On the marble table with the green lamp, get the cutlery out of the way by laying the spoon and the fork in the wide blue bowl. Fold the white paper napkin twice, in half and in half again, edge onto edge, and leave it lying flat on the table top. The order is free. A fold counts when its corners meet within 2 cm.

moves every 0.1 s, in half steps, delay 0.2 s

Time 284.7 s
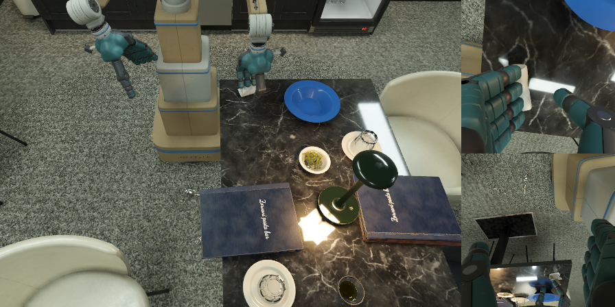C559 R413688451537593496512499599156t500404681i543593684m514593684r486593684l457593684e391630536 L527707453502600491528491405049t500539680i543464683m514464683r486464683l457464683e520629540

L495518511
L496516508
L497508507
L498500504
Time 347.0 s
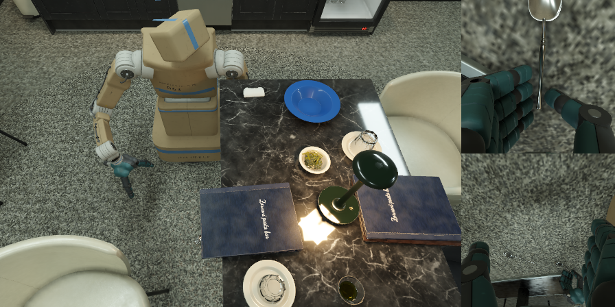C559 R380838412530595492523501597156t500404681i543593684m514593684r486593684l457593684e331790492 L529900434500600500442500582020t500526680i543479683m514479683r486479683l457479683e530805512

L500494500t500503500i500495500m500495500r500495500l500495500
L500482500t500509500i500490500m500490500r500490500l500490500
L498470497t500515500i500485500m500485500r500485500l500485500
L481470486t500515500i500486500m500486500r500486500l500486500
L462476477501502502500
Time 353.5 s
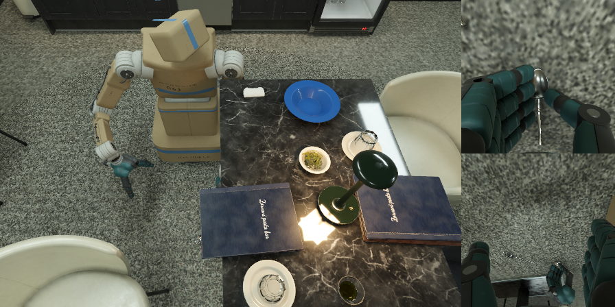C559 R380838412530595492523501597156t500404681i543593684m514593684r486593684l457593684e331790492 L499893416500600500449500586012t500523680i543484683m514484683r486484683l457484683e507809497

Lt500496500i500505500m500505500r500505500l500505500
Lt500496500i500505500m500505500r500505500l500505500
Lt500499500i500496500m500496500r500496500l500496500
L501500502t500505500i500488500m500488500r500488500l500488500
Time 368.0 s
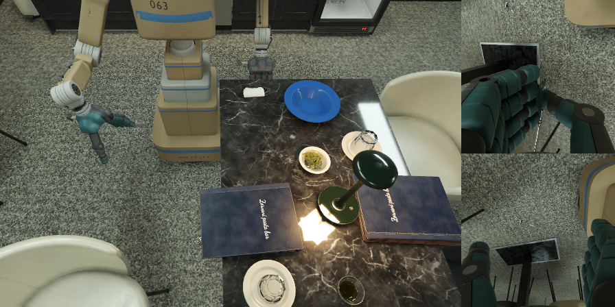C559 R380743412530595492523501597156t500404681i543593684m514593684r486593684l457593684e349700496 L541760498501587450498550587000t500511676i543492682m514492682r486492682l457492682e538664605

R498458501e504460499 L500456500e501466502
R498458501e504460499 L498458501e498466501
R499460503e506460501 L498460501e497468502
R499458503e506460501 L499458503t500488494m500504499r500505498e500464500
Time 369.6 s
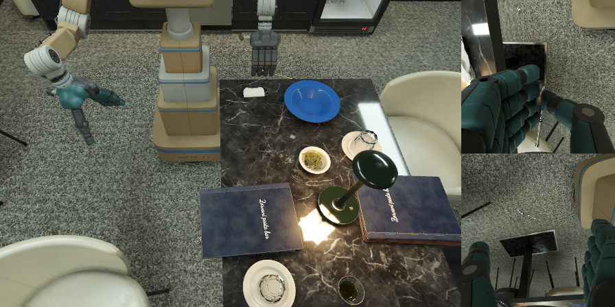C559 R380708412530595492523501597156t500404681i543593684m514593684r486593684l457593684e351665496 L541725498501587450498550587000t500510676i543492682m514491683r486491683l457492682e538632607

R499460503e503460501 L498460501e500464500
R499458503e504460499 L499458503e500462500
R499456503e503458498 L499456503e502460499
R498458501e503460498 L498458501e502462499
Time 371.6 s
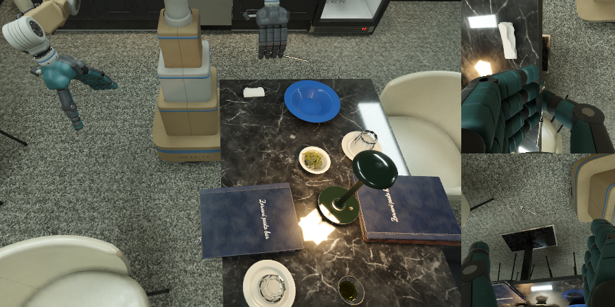C559 R380686412530595492523501597156t500404681i543593684m514593684r486593684l457593684e352641497 L547695493507589454498546589000t500510676i543492682m514491683r486492683l457492682e550607601

L551484433519502492500
L551490433519504492500
L548492433519504492500
L547492434519504492500
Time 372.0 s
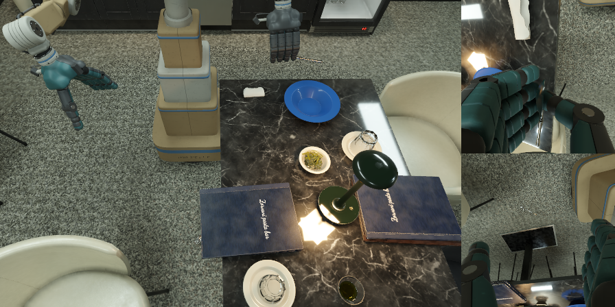C559 R380686412530595492523501597156t500404681i543593684m514593684r486593684l457593684e352641497 L558690480513593465500535594000t500510676i543492682m514492683r486492683l457492682e568608581

L544498433519504492500t500490495m500505498r500506497l500506497
L541504433517504493500
L535508434515504494500
L531512435515504497500
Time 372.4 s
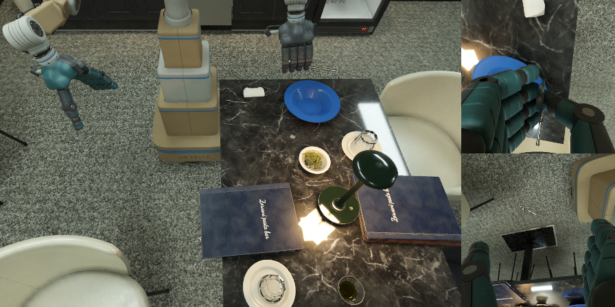C559 R380686412530595492523501597156t500404681i543593684m514593684r486593684l457593684e352641497 L568690465518596479505521598000t500510676i543492682m514492682r486492682l457492682e573617561

L527518437513504498500
L526522439512504496500
L523520445510504498500
L517516454508504497500
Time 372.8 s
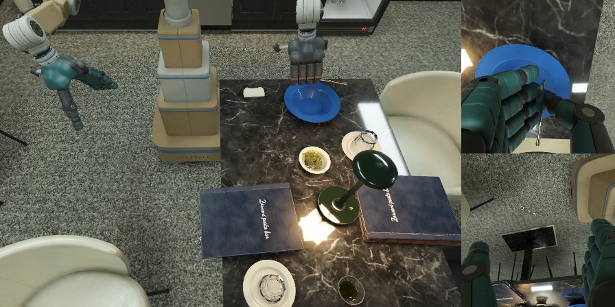C559 R380686412530595492523501597156t500404681i543593684m514593684r486593684l457593684e352641497 L576693450519598490508509599000t500510675i543492682m514492682r486492682l457492682e568627541

L514510468505502497500
L508506480503502498500
L503500491
hold
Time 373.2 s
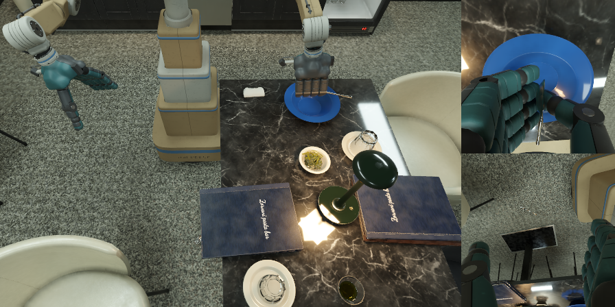C559 R380686412530595492523501597156t500404681i543593684m514593684r486593684l457593684e352641497 L580698440519598497511501599000t500510675i543492682m514492682r486492682l457492682e563632526

L498494501499500498500
hold
L498498501
L497508502
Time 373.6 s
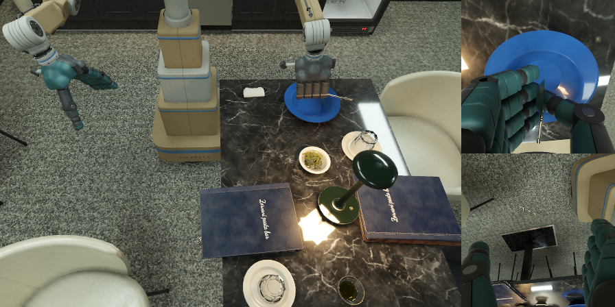C559 R380686412530595492523501597156t500404681i543593684m514593684r486593684l457593684e352641497 L581698438520598497512500599000t500510675i543492682m514492682r486492682l457492682e562632524

L497518502501500497500
L498524504499498496500
L498524504
L498522504501500497500
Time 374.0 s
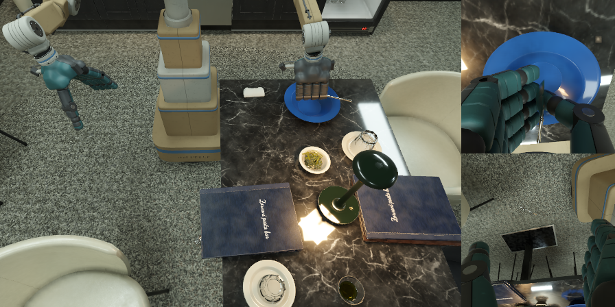C559 R380686412530595492523501597156t500404681i543593684m514593684r486593684l457593684e352641497 L581701438521598498512500599000t500510675i543492682m514492682r486492682l457492682e561633523

L495520503
L497510502
L497500502499500498500
hold
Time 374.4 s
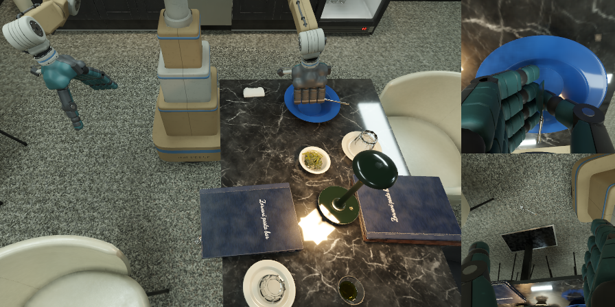C559 R380686412530595492523501597156t500404681i543593684m514593684r486593684l457593684e352641497 L581707438522597498511499599000t500510675i543492682m514492682r486492682l457492682e557636523

hold
L498498501t500495498i500503499m500502499r500503499l500503499
Lt500501500i500499500m500499500r500499500l500499500
hold
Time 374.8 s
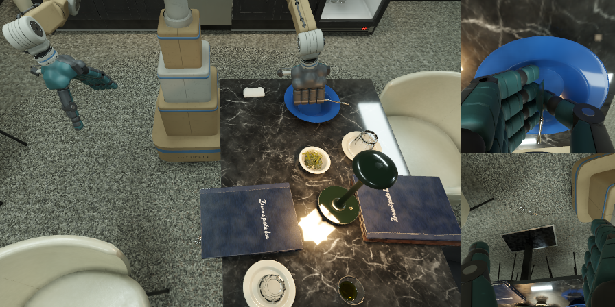C559 R380686412530595492523501597156t500404681i543593684m514593684r486593684l457593684e352641497 L581707438523597498511500599000t500510675i543492682m514492682r486492682l457492682e557636523

Lt500501500i500498500m500498500r500498500l500498500
Lt500502500i500498500m500498500r500498500l500498500
Lt500503500i500497500m500497500r500497500l500497500
Lt500513502i500487500m500487500r500487500l500488500
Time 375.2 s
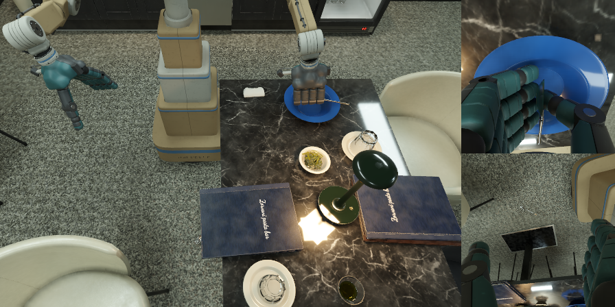C559 R380686412530595492523501597156t500404681i543593684m514593684r486593684l457593684e352641497 L581707439523597498511500599000t500512676i543490682m514490682r486490682l457490682e557636523

Lt500518504i500484501m500484501r500486501l500486501
Lt500515504i500485501m500487501r500488501
Lt500509503i500486501m500494501l500494501
Lt500503502
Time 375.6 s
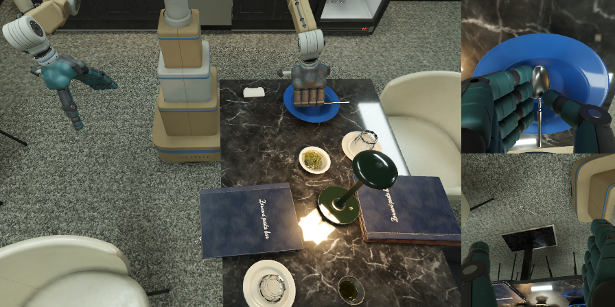C559 R380686412530595492523501597156t500404681i543593684m514593684r486593684l457593684e352641497 L581707439523597498511500599018t500523678i543479683m514479683r486479683l457479683e557636523

Li500490501
L498498501
hold
hold
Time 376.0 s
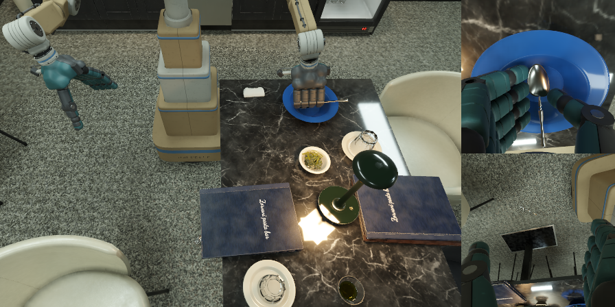C559 R380686412530595492523501597156t500404681i543593684m514593684r486593684l457593684e352641497 L581707439523597498511500599028t500529680i543475683m514475683r486475683l457475683e557636523

hold
L498486501
L498472501
L498462501i500496501m500501500l500501500
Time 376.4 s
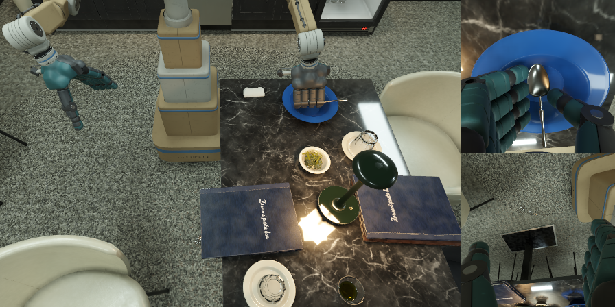C559 R380686412530595492523501597156t500404681i543593684m514593684r486593684l457593684e352641497 L580707439522597498511500599028t500529680i543474683m514474683r486474683l457474683e557636523

L499458503i500500501
L501456502i500501500
L499456503r500501500
L498460501
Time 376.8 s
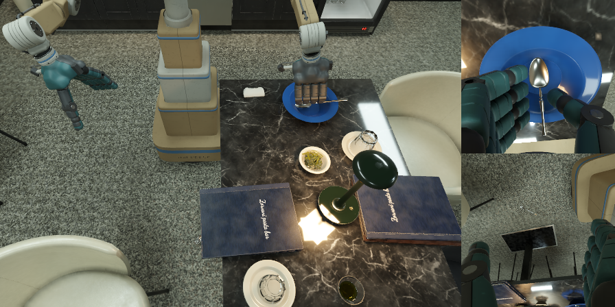C559 R380686412530595492523501597156t500404681i543593684m514593684r486593684l457593684e352641497 L580700438523597497511500599029t500529680i543474683m514474683r486474683l457474683e560634524

L498468501
L498480501
hold
hold
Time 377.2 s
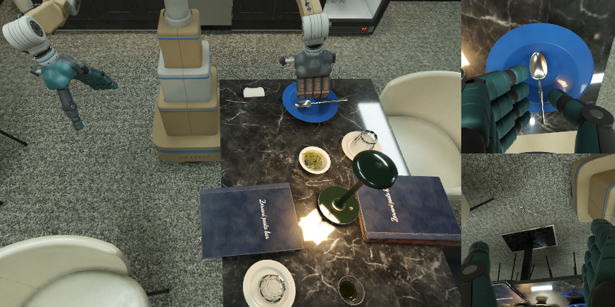C559 R380686412530595492523501597156t500404681i543593684m514593684r486593684l457593684e352641497 L580693439523597497511500599028t500529680i543474683m514474683r486474683l457474683e563631524

hold
hold
hold
L497494502
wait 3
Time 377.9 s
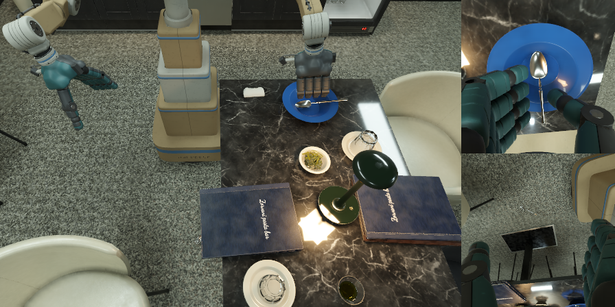C559 R380686412530595492523501597156t500404681i543593684m514593684r486593684l457593684e352641497 L580692438523597498511500599028t500529680i543474683m514474683r486474683l457474683e564631524

L490494517497498502500
L479492534493498505500
L468490556487496509500
L458488573483494514500
L450488586483492517500
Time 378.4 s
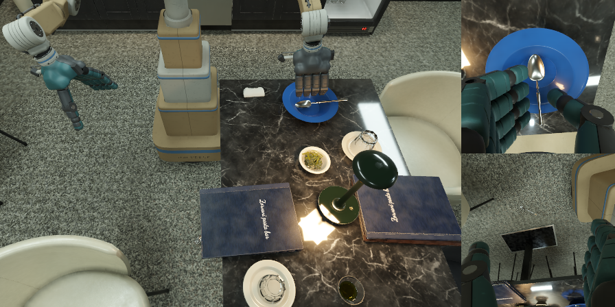C559 R380686411530595492523501597156t500404681i543593684m514593684r486593684l457593684e352641497 L578692442521598496510502599028t500529680i543474683m514474683r486474683l457474683e565630528

L446490591481492518500
L443494593479492519500
L442498591481494518500
L439506591480496514500
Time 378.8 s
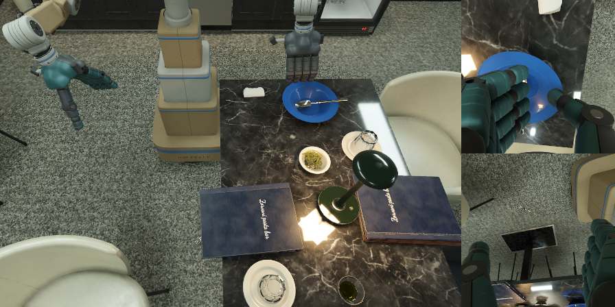C559 R380686412530595492523501597156t500404681i543593684m514593684r486593684l457593684e352641497 L568690459511598483504516599028t500529681i543474683m514474683r486474683l457474683e573619552

L438516589478498510500
L438526586477498506500
L439532584478500503500
L443534579480500499500
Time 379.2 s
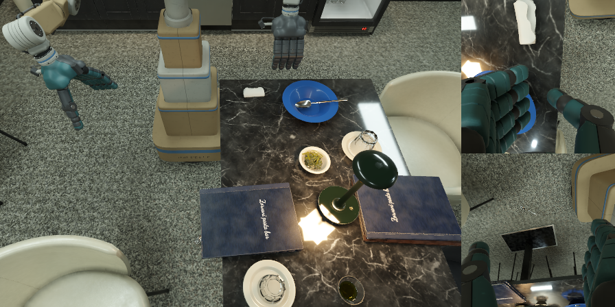C559 R380686412530595492523501597156t500404681i543593684m514593684r486593684l457593684e352641497 L556692478502595468498532595028t500529681i543475683m514475683r486475683l457475683e572606577

L448534572482500498500
L459526553486500500500
L473518535491500501500
L487508516
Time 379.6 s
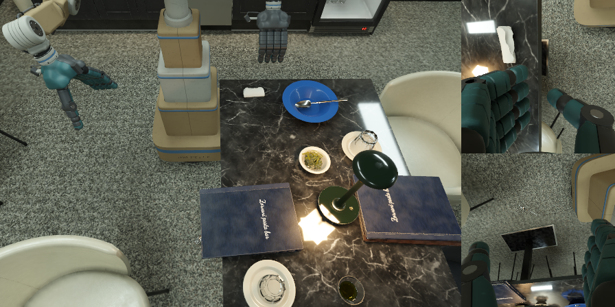C559 R380686412530595492523501597156t500404681i543593684m514593684r486593684l457593684e352641497 L544700494502589454498546589028t500529681i543475683m514475683r486475683l457475683e545610602

L497502507
hold
L501498502500500500500
hold
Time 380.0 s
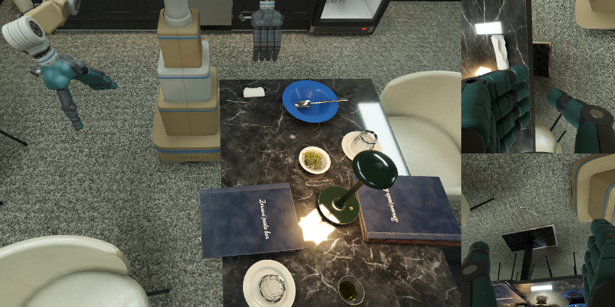C559 R380686412530595492523501597156t500404681i543593684m514593684r486593684l457593684e352641496 L540702499502587450498550587028t500529681i543475683m514475683r486475683l457475683e536610607

hold
R498502501 L499502503
R499510503e502512499 L499510503e502512499
R499518503e502522499 L498518501e504522499
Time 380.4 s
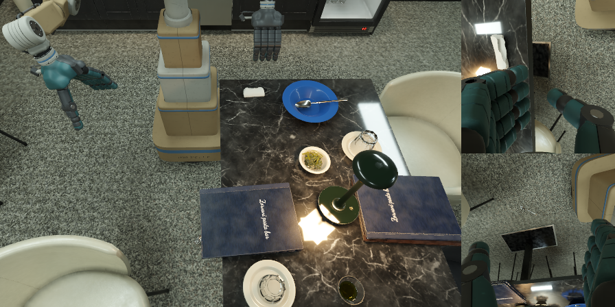C559 R380686412530595492523501597156t500404681i543593684m514593684r486593684l457593684e352641497 L540702499502587450498550587028t500529681i543475683m514475683r486475683l457475683e536610607

R499526503e501530497 L498524501e504528499
R498530501e501536497 L498532501e503534498
R499538503e502542499 L499540503e502542499
R499546503e503544501 L501546502e498546497
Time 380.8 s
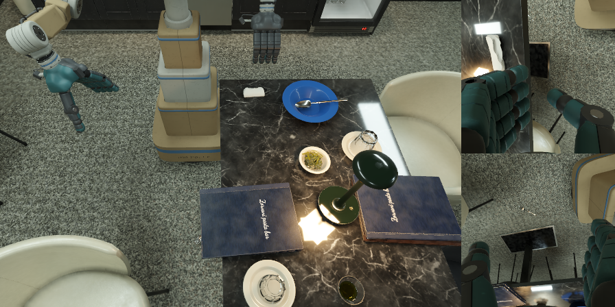C559 R380690412530595492523501597156t500404681i543593684m514593684r486593684l457593684e352645497 L540707499502587450498550587028t500529681i543475683m514475683r486475683l457475683e536614607

R499550503e506544501 L501550502e495548496
R498548501e504542499 L498546501e495548496
R498542501e502542499 L498540501e499542498
R498536501e501542497 L499538503e503540498
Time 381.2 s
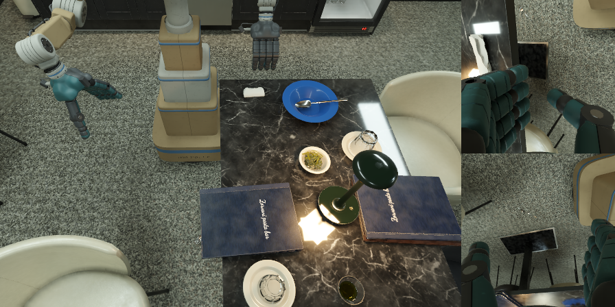C559 R380700412530595492523501597156t500404681i543593684m514593684r486593684l457593684e352654497 L540717499502587450498550587028t500529681i543475683m514475683r486475683l457475683e535624607

R501536502e501542497 L499538503e503540498
R501540502e502542499 L499540503e502542499
R499538503e501542497 L498538501e503540498
R499540503e501542497 L500540500e503540498
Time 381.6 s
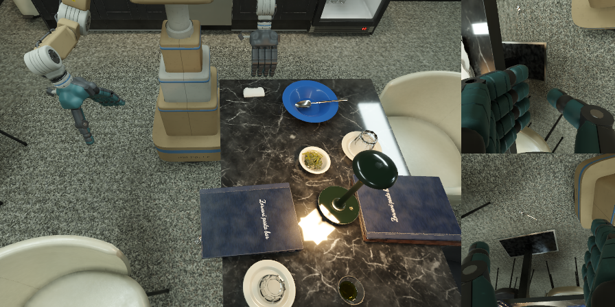C559 R380710412530595492523501597156t500404681i543593684m514593684r486593684l457593684e352664497 L540726499502587450498550587028t500529681i543475683m514475683r486475683l457475683e535633607

R498538501e501542497 L501538502e503538498
R498540501e501542497 L499540503e502540499
R499540503e501544497 L499542503e501542497
R501540502e501544497 L499540503e503540498
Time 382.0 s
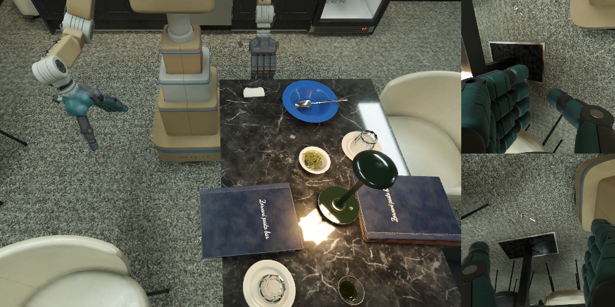C559 R380719412530595492523501597156t500404681i543593684m514593684r486593684l457593684e352673497 L540736499502587450498550587028t500529681i543475683m514475683r486475683l457475683e535641606

R501540502e501544497 L498540501e503540498
R499540503500500500500e501544497 L498542501e502542496
R499542503e501544497 L500542500e502542496
R498542501e501544497 L501540502500500500500e502540496
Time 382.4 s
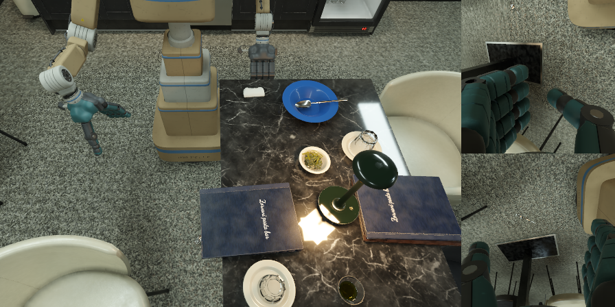C559 R380729412530595492523501597156t500404681i543593684m514593684r486593684l457593684e352683497 L540745499502587450498550587028t500529681i543475683m514475683r486475683l457475683e535650606

R500538500e498542497 L499538503e505536497
R501540502e499544498 L498540501e502540496
R499540503e499544498 L498540501e502540496
R499540503e498544497 L500540500e502540496
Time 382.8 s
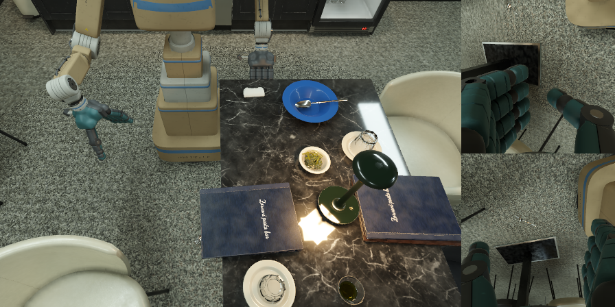C559 R380738412530595492523501597156t500404681i543593684m514593684r486593684l457593684e351692497 L540755499501587450498550587028t500529681i543475683m514475683r486475683l457475683e535659606

R498538501e498542497 L501540502e502538496
R500538500e498542497 L499538503e502536496
R500538500e498542497 L499538503e502538496
R498538501e498542497 L500540500e502538496
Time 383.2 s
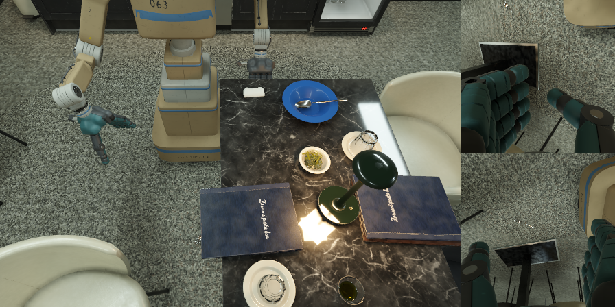C559 R380748412530595493523500597156t500404681i543593684m514593684r486593684l457593684e351702497 L540764499502587450498550587028t500529681i543475683m514475683r486475683l457475683e535667605

R498536501e498542497 L500538500e504536495
R500532500e495542496 L500532500e507532495
R501524502e494538495 L500524500e510524498
R501514502e497526495 L498516501e506518498
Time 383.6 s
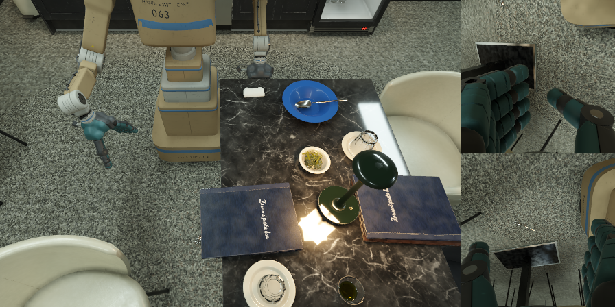C559 R380757412530595492523501597156t500404681i543593684m514593684r486593684l457593684e350711496 L540773499501587450498550587028t500529681i543475683m514475683r486475683l457475683e536675604

R500506500 L498508501
hold
L501500502
R499500503
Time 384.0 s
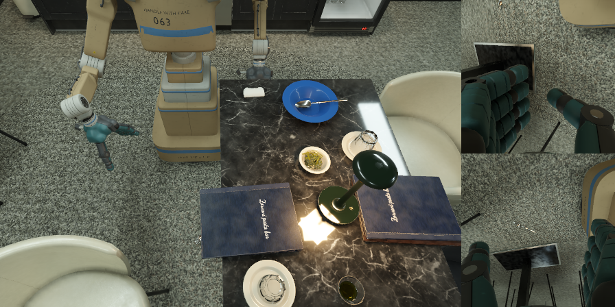C559 R380760412530595492523501597156t500404681i543593684m514593684r486593684l457593684e348717496 L540777499501587450498550587028t500529681i543475683m514475683r486475683l457475683e537679604

hold
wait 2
R499506503e502508499 L499504503e502508499
R499514503e499518498 L499514503e501514497
R499522503e499526498 L499522503e501522497
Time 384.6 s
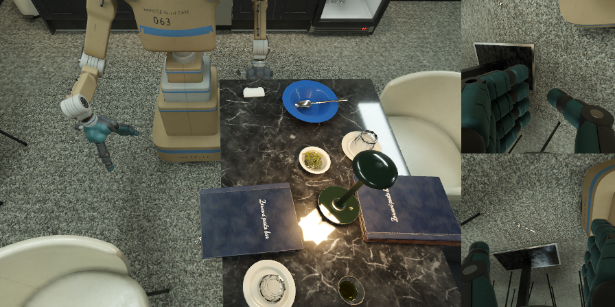C559 R380761412530595492523501597156t500404681i543593684m514593684r486593684l457593684e348717496 L540777499501587450498550587028t500529681i543475683m514475683r486475683l457475683e537679604

R500528500e498532497 L500528500e502526496
R500536500e498540497 L500536500e501532494
R499544503e499544498 L499542503e500538493
R499550503e500546500 L499548503e495542493
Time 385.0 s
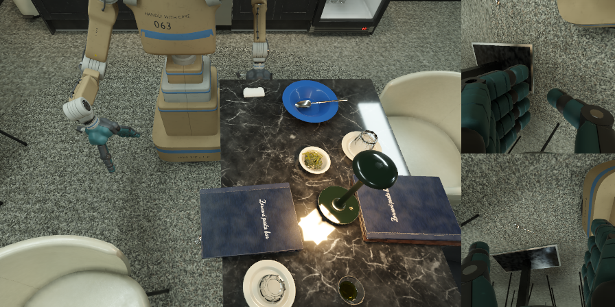C559 R380766412530595492523501597156t500404681i543593684m514593684r486593684l457593684e348722496 L540782499501587450498550587028t500529681i543475683m514475683r486475683l457475683e537683604

R499550503e500546500 L499548503500500500500e495542493
R499546503500500500500e498544497 L499546503e499540491
R498540501e495542496 L500540500e503536493
R500538500500500500500e495542496 L500538500e503534493
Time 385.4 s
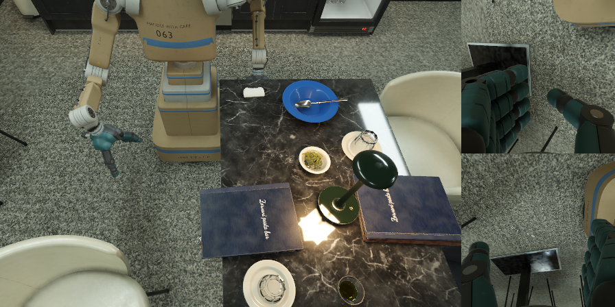C559 R380777412530595493523500597156t500404681i543593684m514593684r486593684l457593684e347732496 L540793500502587450498550587028t500529681i543475683m514475683r486475683l457475683e536691602

R501540502e495542496 L498538501e503534493
R499542503e495544496 L499540503e502534492
R499542503e495542496 L501542502e502536492
R500538500e495540496 L501540502e502534492
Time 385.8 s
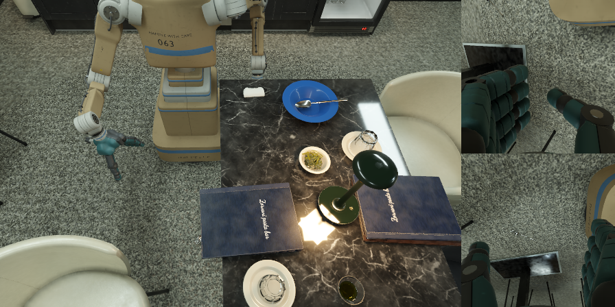C559 R380787412530595493523500597156t500404681i543593684m514593684r486593684l457593684e346741496 L540802500501587451498549587028t500529681i543475683m514475683r486475683l457475683e536698601

R500536500500500500500e494540495 L498536501e502532492
R499540503e494542495 L499538503e502532492
R499540503e492542496 L499538503e503532491
R501540502e492542496 L501540502e503534491
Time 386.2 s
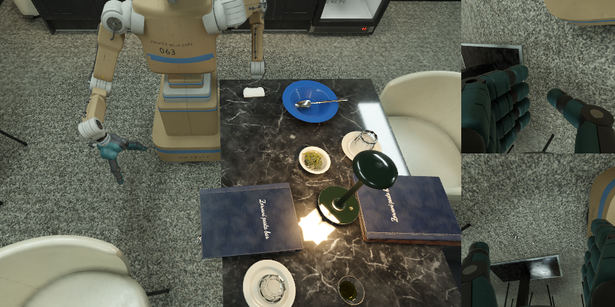C559 R380796412529595493523500597156t500404681i543593684m514593684r486593684l457593684e345750496 L540812500501587451498550587028t500529681i543475683m514475683r486475683l457475683e536705600

R500542500e492542496 L500542500e500536490
R498540501e492542496 L498540501e502534489
R498538501e491540494 L498540501e502532489
R501540502e492540496 L501540502500500500500e502534489
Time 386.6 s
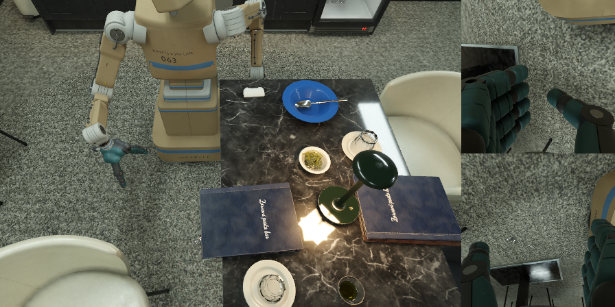C559 R380806413529595493523500597156t500404681i543593684m514593684r486593684l457593684e343760495 L540821500501587451498549587028t500529681i543475683m514475683r486475683l457475683e536712598

R501538502e492540496 L501538502e502532489
R500538500e491538494 L500538500e502532489
R498538501e491538494 L500538500e502532489
R501538502e489538495 L501538502e502532489
